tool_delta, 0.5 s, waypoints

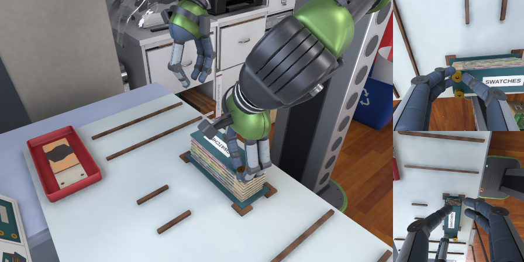R -18 261 543, 0 100 0, 69 0 72, 20, tips 0 -19 146, 12 18 146, -12 18 146. L 71 351 357, 1 100 -2, -44 2 90, 10, tips 0 14 145, 12 -14 146, -12 -12 146. Base. Camera 446, -2 60 80, 100 3 0

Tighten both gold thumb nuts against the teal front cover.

R499500499499500500501t500499500i500500501m500500500 L498499500500501539496t500498499i500502499m500502499 B500500500
